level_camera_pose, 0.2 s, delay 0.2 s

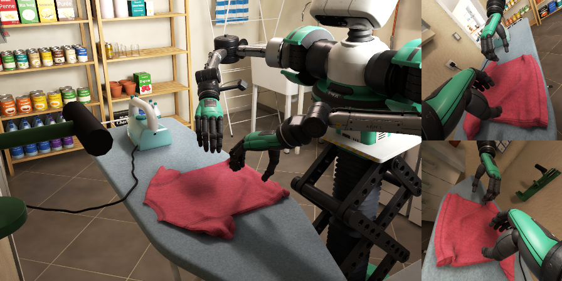R 6 422 973, 0 96 -27, 4 -27 -96, 52, tips 14 13 124, 21 80 125, 4 80 125, -13 81 122, -28 83 109. L 94 423 827, -21 97 15, 81 26 -53, 52, tips 15 -13 124, 21 -80 125, 4 -81 125, -12 -81 122, -28 -83 109. Base. Camera 1388, -1 38 92, 100 2 0
R501605493500596473504473404052t500500500i500500500m500500500r500500500l500500500 L523606457479597515581526447052t500500500i500500500m500500500r500500500l500500500 B500500500

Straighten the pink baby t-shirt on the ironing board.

R512610500503596473513473405052t500501500 L535610463480597517575526439052
